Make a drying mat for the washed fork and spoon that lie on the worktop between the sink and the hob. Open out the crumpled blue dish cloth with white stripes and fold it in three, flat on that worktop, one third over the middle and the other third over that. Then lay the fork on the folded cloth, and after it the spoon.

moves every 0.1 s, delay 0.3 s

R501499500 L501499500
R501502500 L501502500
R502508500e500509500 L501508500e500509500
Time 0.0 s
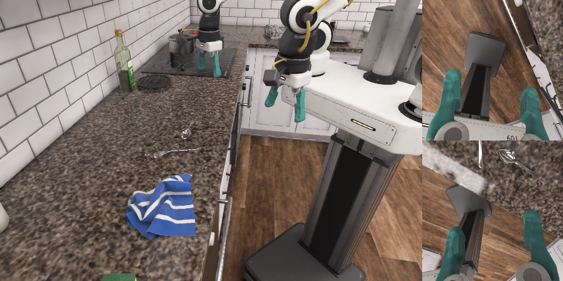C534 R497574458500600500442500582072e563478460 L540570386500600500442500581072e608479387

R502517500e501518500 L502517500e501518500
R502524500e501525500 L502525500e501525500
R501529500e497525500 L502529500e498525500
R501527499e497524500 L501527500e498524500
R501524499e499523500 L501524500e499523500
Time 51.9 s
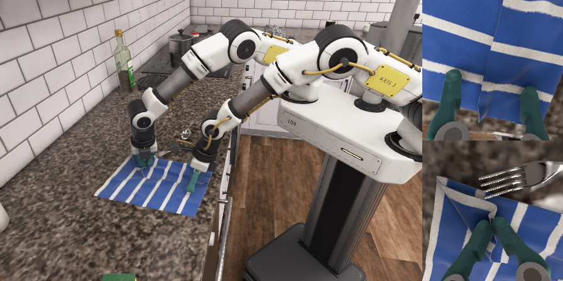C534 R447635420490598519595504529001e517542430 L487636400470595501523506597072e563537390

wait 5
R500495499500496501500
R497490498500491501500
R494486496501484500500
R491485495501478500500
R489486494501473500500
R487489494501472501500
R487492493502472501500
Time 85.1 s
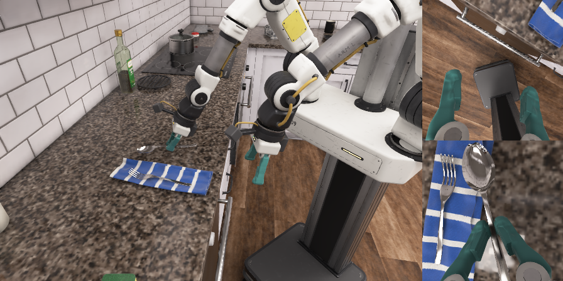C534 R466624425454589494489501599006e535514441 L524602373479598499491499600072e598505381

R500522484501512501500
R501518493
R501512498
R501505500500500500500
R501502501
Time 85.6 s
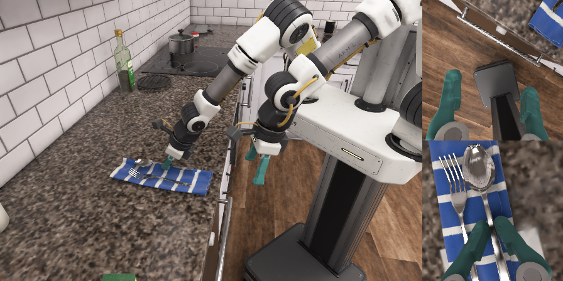C534 R465632413454588509521500598006e542527415 L524602373479598499491499600072e598505381

hold
R501500501
hold
hold
hold
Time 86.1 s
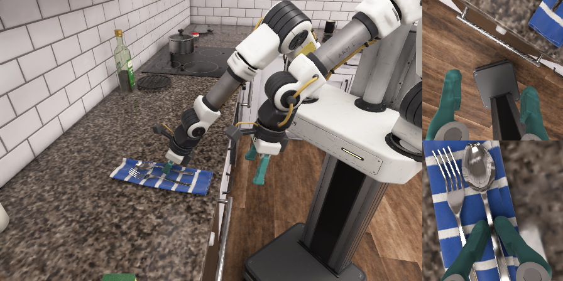C534 R465634412454588510521500598006e541530412 L524602373479598499491499600072e598505381

R501499501
hold
R501500501
R501500501
hold
hold
R501499500500500500514
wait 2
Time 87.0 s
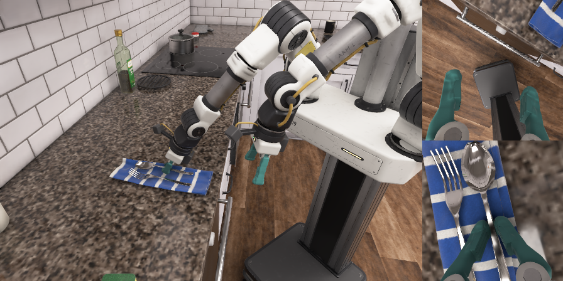C534 R465635413454588510521500598006e541530413 L524602373479598499491499600072e598505381

hold
hold
hold
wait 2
R501493501
R502486501
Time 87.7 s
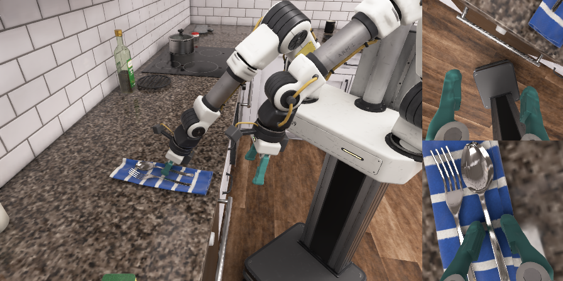C534 R465635413454588510521500598020e541530413 L524602373479598499491499600072e598505381

R506475502
R511468504
R523464509
R533464514
R541464517
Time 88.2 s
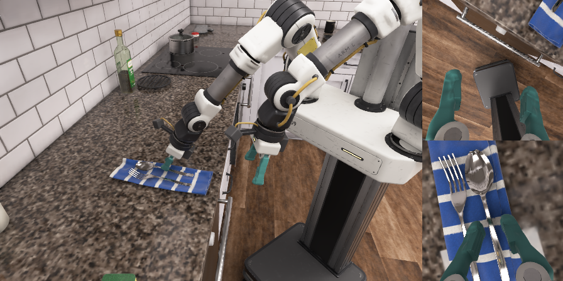C534 R466629413454588510521500598020e543527414 L524602373479598499491499600072e598505381

R544464518
R545464519
R543467518
R535474515
R526482510
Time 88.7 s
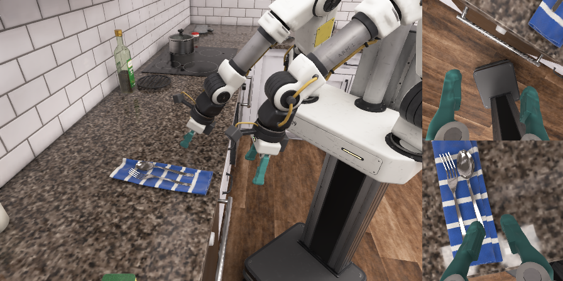C534 R482612420453588509521501598020e559512422 L524602373479598499491499600072e598505381

R514490506
hold
hold
hold
hold
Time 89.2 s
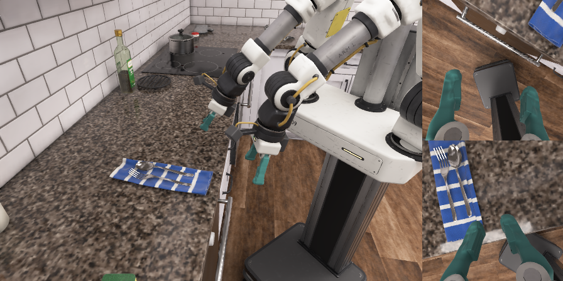C534 R495602425454588509521501598020e576505433 L524602373479598499491499600072e598505381

hold
hold
hold
hold
hold
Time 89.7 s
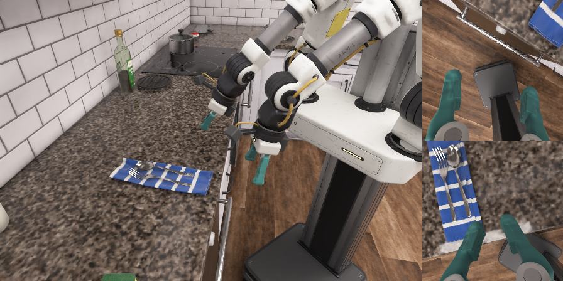C534 R495602425454588510521500598020e576505433 L524602373479598499491499600072e598505381

hold
hold
hold
hold
hold
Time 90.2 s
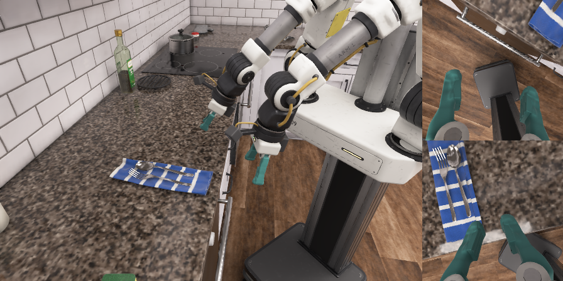C534 R495602425454588510521500598020e576505433 L524602373479598499491499600072e598505381

done
